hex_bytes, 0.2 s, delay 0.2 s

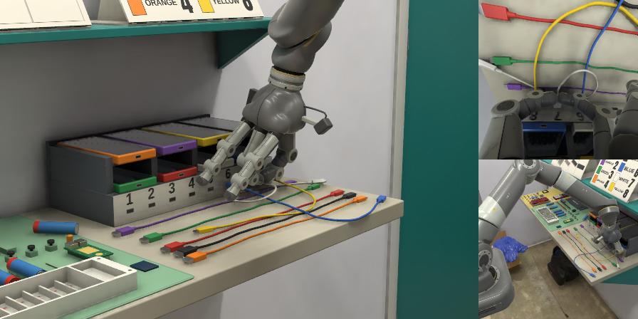R 35 332 1310, -23 97 10, -61 -7 -79, 0, tips 0 -13 158, 30 122 159, 0 9 161, -30 122 159. Camera 352, 0 22 98, 100 1 0

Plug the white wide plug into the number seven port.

7D77FC80C800800800FFF80080080080080080080080080080082D7E5
